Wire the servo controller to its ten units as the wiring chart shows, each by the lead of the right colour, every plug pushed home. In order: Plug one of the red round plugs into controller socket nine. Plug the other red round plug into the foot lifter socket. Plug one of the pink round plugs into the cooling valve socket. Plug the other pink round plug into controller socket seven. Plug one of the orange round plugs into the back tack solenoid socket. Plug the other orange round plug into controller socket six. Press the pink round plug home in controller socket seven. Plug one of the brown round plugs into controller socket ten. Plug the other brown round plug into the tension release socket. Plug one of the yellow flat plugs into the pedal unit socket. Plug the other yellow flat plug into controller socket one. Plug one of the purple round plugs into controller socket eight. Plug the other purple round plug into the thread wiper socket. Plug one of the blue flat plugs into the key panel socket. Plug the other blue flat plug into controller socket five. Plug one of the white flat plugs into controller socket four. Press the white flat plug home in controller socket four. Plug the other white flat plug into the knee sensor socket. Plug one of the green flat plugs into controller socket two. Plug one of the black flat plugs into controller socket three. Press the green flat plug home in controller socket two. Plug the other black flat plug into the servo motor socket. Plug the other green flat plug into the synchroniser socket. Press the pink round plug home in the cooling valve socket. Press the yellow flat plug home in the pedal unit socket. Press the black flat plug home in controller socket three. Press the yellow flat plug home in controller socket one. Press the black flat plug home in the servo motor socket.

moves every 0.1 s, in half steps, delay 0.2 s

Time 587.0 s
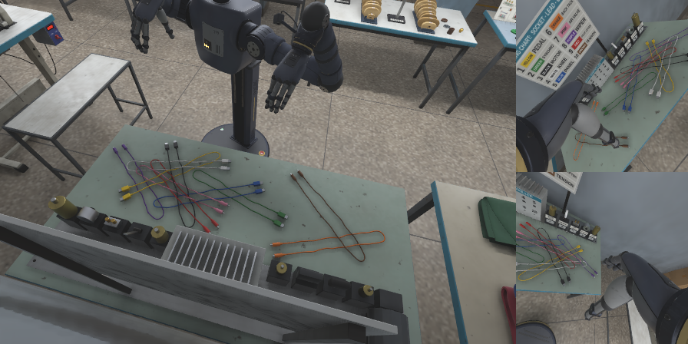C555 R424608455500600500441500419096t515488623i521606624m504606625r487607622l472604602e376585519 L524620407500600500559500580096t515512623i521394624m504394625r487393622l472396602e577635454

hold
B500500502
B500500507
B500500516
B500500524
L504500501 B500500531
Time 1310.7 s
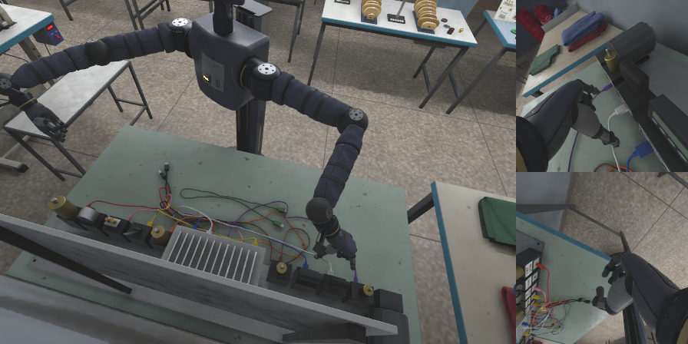C555 R331676406584534458470594515011t518529607i518565608m506543574r490541566l478540559e355635481 L572696303496598478405503531070t515511623i515396624m506457574r490460566l479461560e583633393

L482496518500494500500t500484501i500512501
L469494528499492501500t500488500i500510499
L457492537499490501500t500489500i500510500
L446490548497486503500t500487500i500511500
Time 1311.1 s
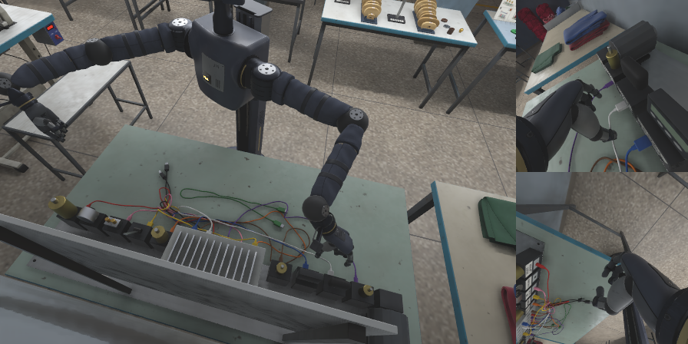C555 R331676406584534458469594515011t518529607i518565608m506543574r490541566l478540559e355635481 L569695306496597478404503527048t515496624i515410626m506457574r490460566l479461560e583633394

L436490555497484503500t500487500i500512500
L433490558497482503500t500490500i500511500
L436490558499482501500t500491500
L442494552499478501500t500499500i500506500
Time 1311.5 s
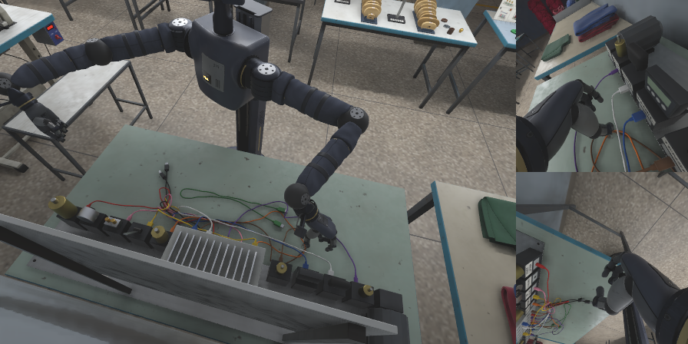C555 R331676406584534458469594515011t518529607i518565608m506543574r490541566l478540559e355635481 L556693317498597475401502516026t515481625i515424626m506457574r490460566l479461560e583632394

L447496546499472501500t500497500
L457500537499468501500t500497499i500505499
L466502528500468500500t501486497i502514497m500500498r500500498l500500498
L472504522500468500500t500496499i500505499m499500500r500501500l501500500
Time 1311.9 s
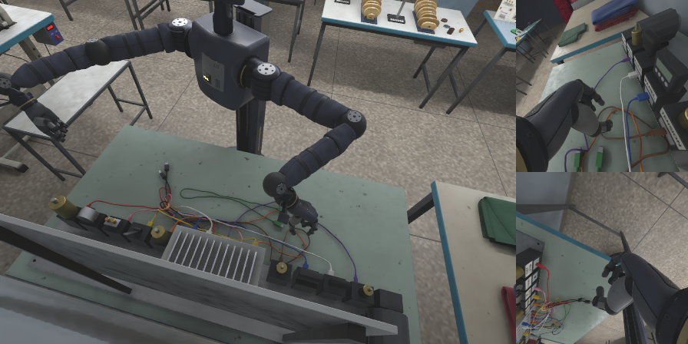C555 R331676406584534458469594515011t518529607i518565608m506543574r490541566l478540559e355635481 L545692327502596473400501497018t515477624i515431625m507457574r490460566l479461560e579632388

L476504521499468499500t499503501i499496501m500500501r500500501l500500501
L477504520499468499500l500500501e473494473
L479504518499468499500e475492474
L480506517500470500500t500501500e475496477
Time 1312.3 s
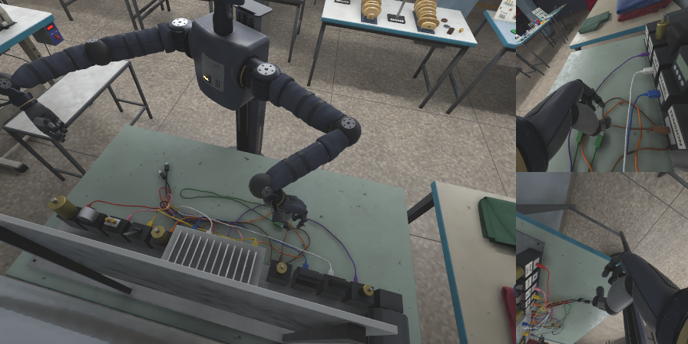C555 R331676406584534458469594515011t518529607i518565608m506543574r490541566l478540559e355635481 L540693332509596473404502473015t515475624i515432625m506457574r490460566l479461560e574632382

L480508517500470500500
L480506517497468500500
L480504517497468500500
Re499500501 L479504515499468499500e473480479
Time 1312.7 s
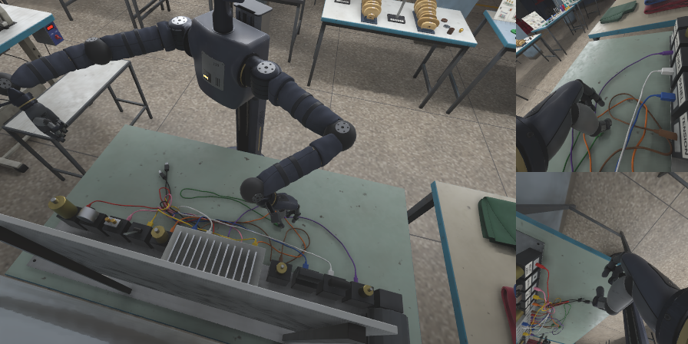C555 R331676406584534458470594515011t518529607i518565608m506543574r490541566l478540559e355635481 L536694335516595474412501452017t515475624i515431626m507457574r490460566l479461560e568632377

L477504517499468499500e472482480
L479506515497470500500e476490484
L480510517500470500500
L480512514500468500500
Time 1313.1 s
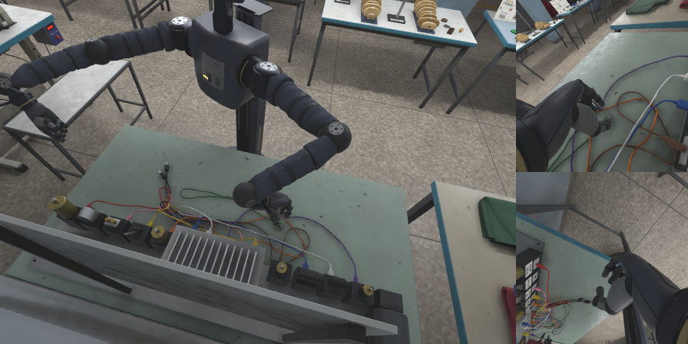C555 R331676406584534458470594515011t518529607i518565608m506543574r490541566l478540559e355635481 L531695339522595477426501433017t515475624i515431626m507457574r490460566l479461560e563629373

L483518511497470500500
L489528508497474500500
L494534506500478500500
L499532501501484501500
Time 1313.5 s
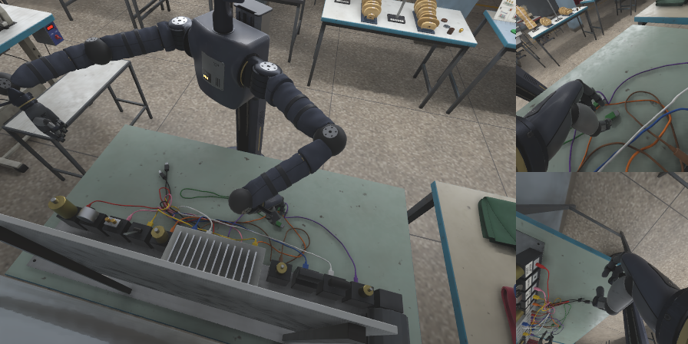C555 R331676406584534458469594515011t518529607i518565608m506543574r490541566l478540559e355635481 L528699342527594481443500418017t515475624i515431626m507457574r490460566l479461560e559630371

L500526500501490501500
L500514500500494500500
hold
L500500500
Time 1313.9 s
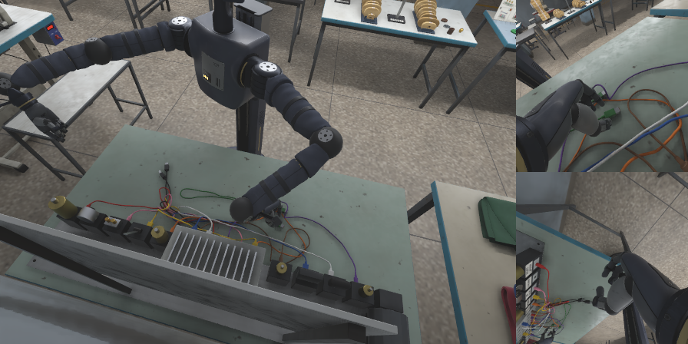C555 R331676406584534458469594515011t518529607i518565608m506543574r490541566l478540559e355635481 L528705342529594484450501413017t515475624i515431626m507457574r490460566l479461560e557631369

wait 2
L501502501
L501506501
L503506500
L503506500499500501500
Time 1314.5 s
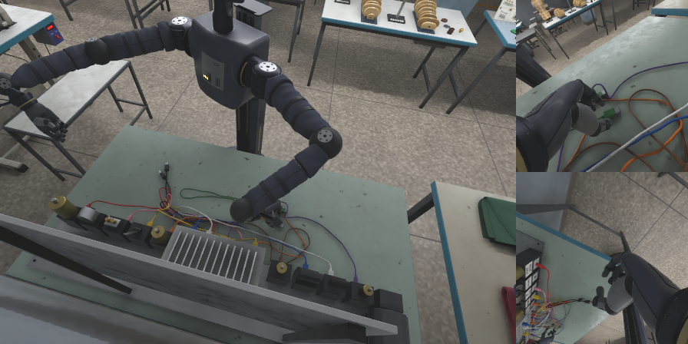C555 R331676406584534458469594515011t518529607i518565608m506543574r490541566l478540559e355635481 L528706342529594484450501413017t515475624i515431626m507457574r490460566l479461560e557631369

L501504501499498501500
L501504501
L500506500
L500506500
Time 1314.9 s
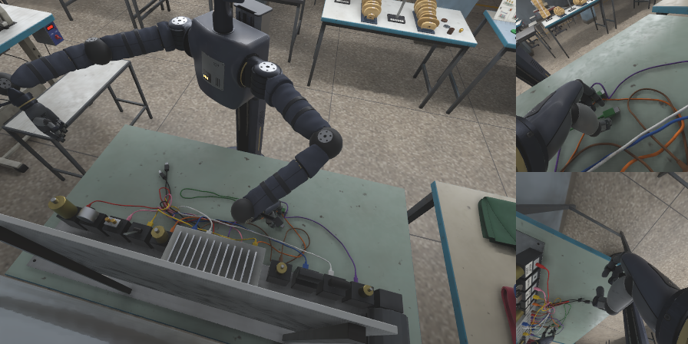C555 R331676406584534458469594515011t518529607i518565608m506543574r490541566l478540559e355635481 L528707342529594484451500413017t515475624i515431626m507457574r490460566l479461560e557631370

L501506499
L503506500
L501506501
L501506501
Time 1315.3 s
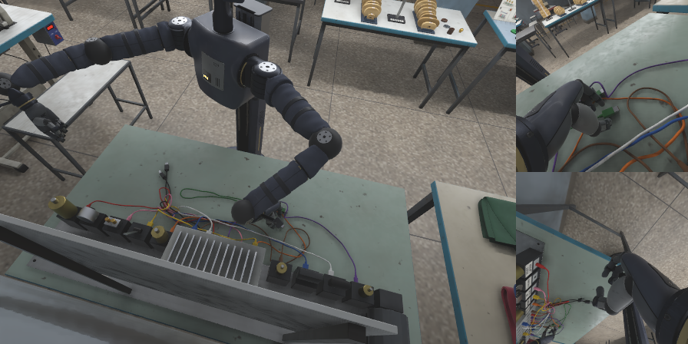C555 R331676406584534458469594515011t518529607i518565608m506543574r490541566l478540559e355635481 L529708342529594484451500413017t515475624i515431626m507457574r490460566l479461560e557632369

L500506500
L500506500
L500506500
L500506500
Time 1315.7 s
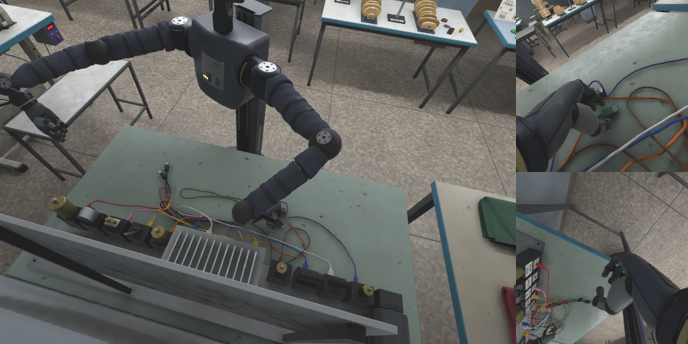C555 R331676406584534458469594515011t518529607i518565608m506543574r490541566l478540559e355635481 L529710342529594484451500413017t515475624i515431626m507457574r490460566l479461560e557632369

L500506500
L499506501
L500500500
hold
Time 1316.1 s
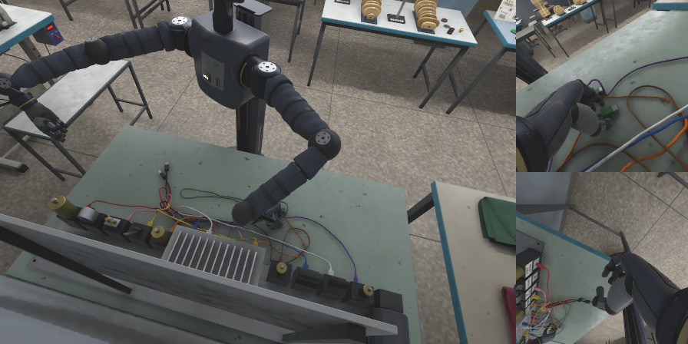C555 R331676406584534458469594515011t518529607i518565608m506543574r490541566l478540559e355635481 L529710342529594484451500413017t515476624i515431625m507457574r490460566l479461560e556632369

hold
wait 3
L501500501t500497500i500504500
L501500501500498500500t500495500i500505500
Li500506500
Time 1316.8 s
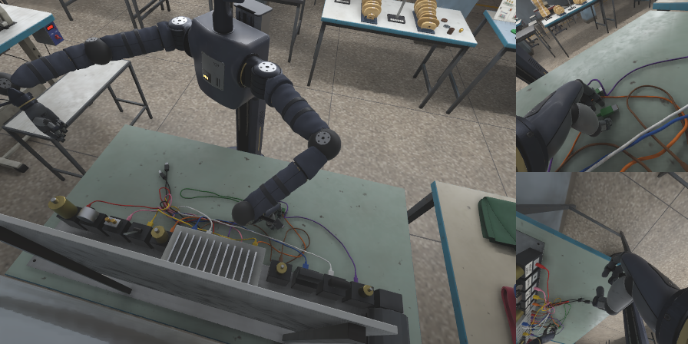C555 R331676406584534458470594515011t518529607i518565608m506543574r490541566l478540559e355635481 L529710342528594484451500413016t515475624i515432626m507457574r490460566l479461560e556632369

Lt500496500i500506500
Lt500496500i501506500
L500502500i501506500
Lt500501500i501503500
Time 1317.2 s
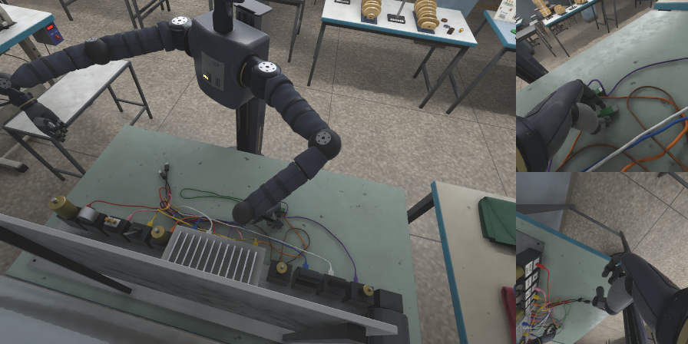C555 R331676406584534458469594515011t518529607i518565608m506543574r490541566l478540559e355635481 L529710342529594484452500412007t515470624i515439626m507457574r490460566l479461560e557632369

Lt500494498i501508497m500500499r500500499l500500499
Lt501486496i502514495m500500497r500500497l500500497
Lt502481494i503517493l501500497
Lm500500497r500500497
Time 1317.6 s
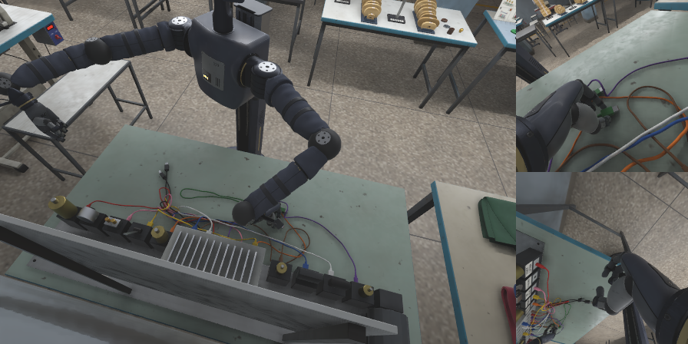C555 R331676406584534458469594515011t518529607i518565608m506543574r490541566l478540559e355635481 L529710342529594484452500412005t515469624i516442625m507457573r490460565l479461558e556632369

Lt502481494i503517493m500500497r500500497l501499497
Lt501487496i501512495m500500497r500500497
Lt501489497i500510496m500500497r500500497l500500498
Lt501487496i500512496m500500497r500500497l500500498
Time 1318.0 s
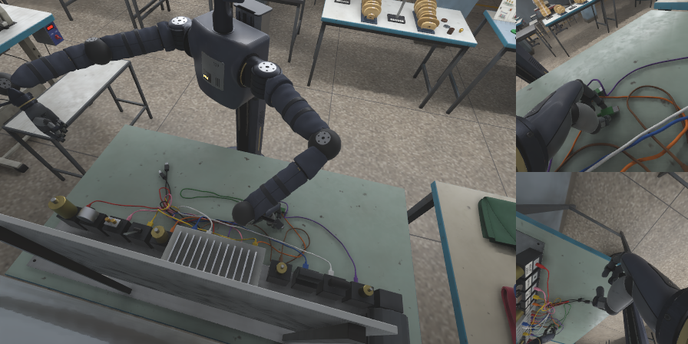C555 R331676406584534458470594515011t518529607i518565608m506543574r490541566l478540559e355635481 L529710342529594484452500412005t515469624i517442625m507456569r490460561l479460555e557632369

Lt502485495i502514495m500500497l500500498
Lt502483494i503516494m500500497r500499498l500499498
Lt502489497i502511496m500500497r500499498
L500500500t501492498i501508497l500499499
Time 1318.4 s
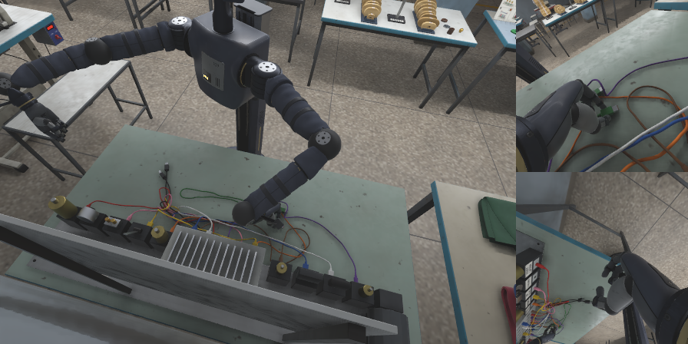C555 R331676406584534458470594515011t518529607i518565608m506543574r490541566l478540559e355635481 L529711342529594484452500412004t515468624i516442625m507456565r490460558l479460552e557632369

Lm500499498r499499499l500499499
Li501508498
Lt501491498i501510497r500498499
L500496500t502489497i502512496
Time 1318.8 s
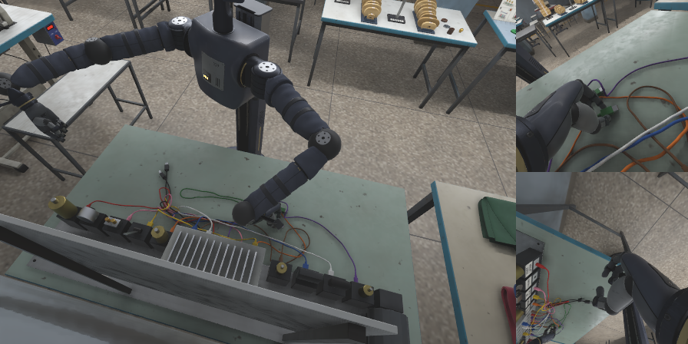C555 R331676406584534458469594515011t518529607i518565608m506543574r490541566l478540559e355635481 L529711342529594484452500412005t516468624i516441625m507455563r490459557l478459551e557632369

L500490500t501488497
L500480500499502501500i502512496
L499474499500506500500
L500468494500510500500
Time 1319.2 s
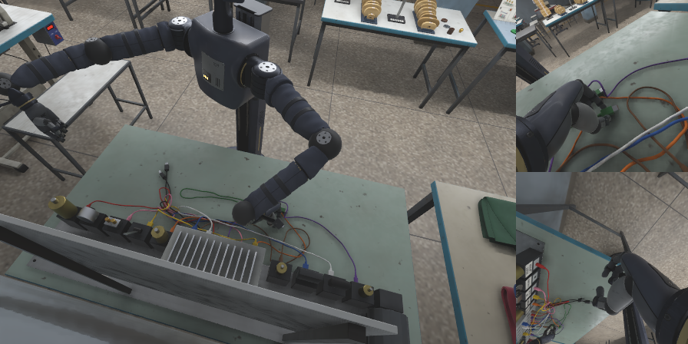C555 R331676406584534458470594515011t518529607i518565608m506543574r490541566l478540559e355635481 L529708342528595484451499413005t516468624i516441625m507455563r490457556l478459551e557632370

L499466490500514500500
L497462489500518500500
L493462490501520499500
L487464490500524500500
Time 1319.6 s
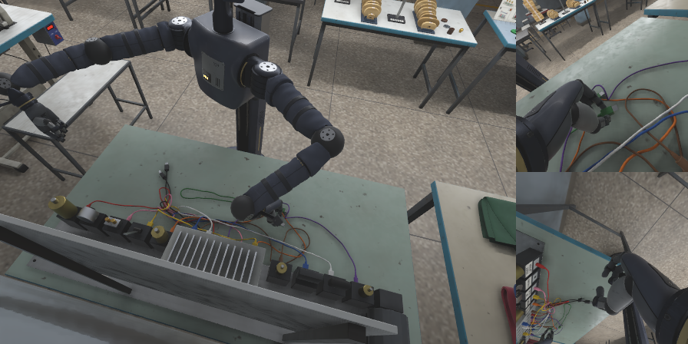C555 R331676406584534458470594515011t518529607i518565608m506543574r490541566l478540559e355635481 L528701340526595481443499418005t515468624i516441625m507455563r490457556l478459551e559630370

L482468493500526500500
L482470493500528500500e496486499
L482470493500528500500e492480497
L480472494500528500500e492476497
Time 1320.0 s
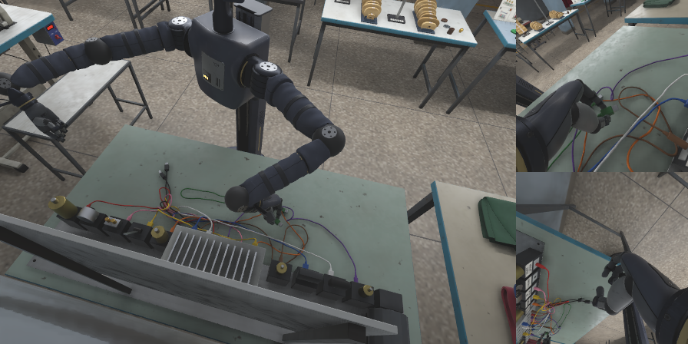C555 R331676406584534458470594515011t518529607i518565608m506543574r490541566l478540559e355634481 L525694338522595477428499430005t515468624i516441625m507455563r490457556l478459551e559628370

L480472494500528500500e492476497
L480472494500528500500e492478497
L480474497501526499500e492480497
L480474497499526499500e496482499
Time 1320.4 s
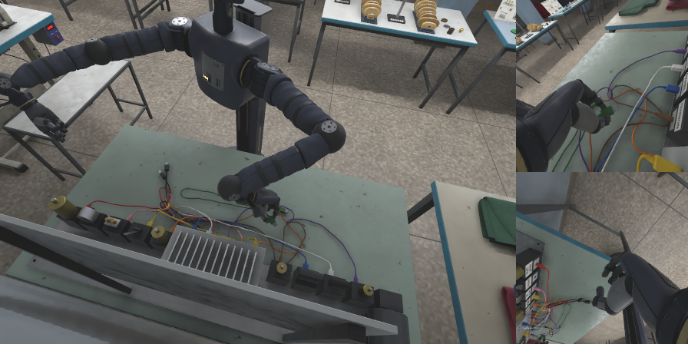C555 R331676406584534458469594515011t518529607i518565608m506543574r490541566l478540559e355635481 L520688337516595473415499447005t515468624i516441625m507455563r490457556l478459551e557623370

L482474496499528499500e499484501
L480476494500528500500e499486501
L479478493500528500500e497490500
L476482490500528500500
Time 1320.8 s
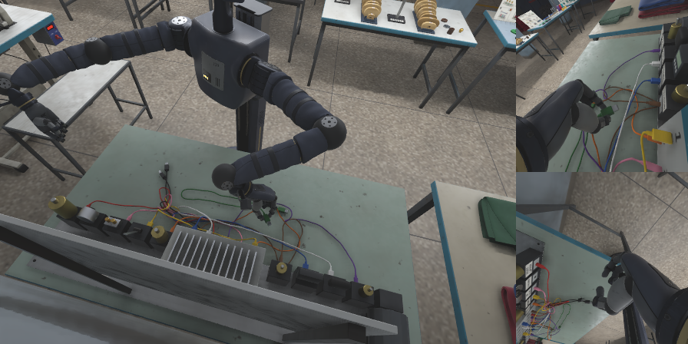C555 R331676406584534458470594515011t518529607i518565608m506543574r490541566l478540559e355635481 L516683336511595470406500465005t515468624i516441625m507455563r490457556l478459551e556620370

L477488489500528500500
L475494486500528500500
L473498484500526500500
L472502483499526499500
